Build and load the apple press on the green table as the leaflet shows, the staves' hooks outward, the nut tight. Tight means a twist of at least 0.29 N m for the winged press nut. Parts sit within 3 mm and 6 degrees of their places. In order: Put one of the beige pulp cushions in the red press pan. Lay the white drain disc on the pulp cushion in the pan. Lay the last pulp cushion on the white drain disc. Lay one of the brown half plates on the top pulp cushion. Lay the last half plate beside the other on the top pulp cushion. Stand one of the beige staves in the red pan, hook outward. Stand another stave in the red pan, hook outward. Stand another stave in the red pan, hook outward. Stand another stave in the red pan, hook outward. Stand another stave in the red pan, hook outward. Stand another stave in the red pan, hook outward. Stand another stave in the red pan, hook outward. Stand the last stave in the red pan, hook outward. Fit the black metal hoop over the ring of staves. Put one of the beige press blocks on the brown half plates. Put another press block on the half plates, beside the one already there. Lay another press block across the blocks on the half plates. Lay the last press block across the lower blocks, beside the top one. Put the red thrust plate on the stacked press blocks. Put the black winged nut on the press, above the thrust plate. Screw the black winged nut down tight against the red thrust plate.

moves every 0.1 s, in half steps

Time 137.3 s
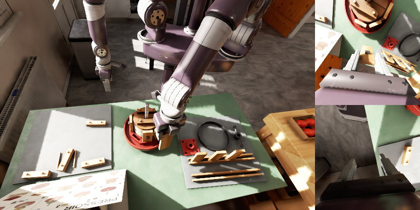C553 R445661402500600500510500401070e459535408 L518632315500600499594500535045e550527356

L432464566501482502500
L434466568501480502500
L435466567501478502500
L433466571501478502500
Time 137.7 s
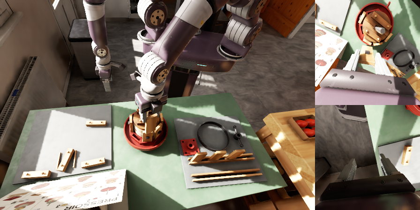C553 R445661402500600500510500401070e459535408 L503624329500600499587500549045e544524365

L434468575500478500500
L436476581500474500500
L441486585501474502500
L457504575501476502500
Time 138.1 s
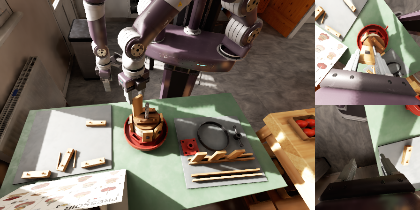C553 R445661402500600500510500401070e459535408 L486618348500600499575500566045e538523376

L472524562501478502500
L485552549501482502500
L495572536501486502500
L506584521500490500500
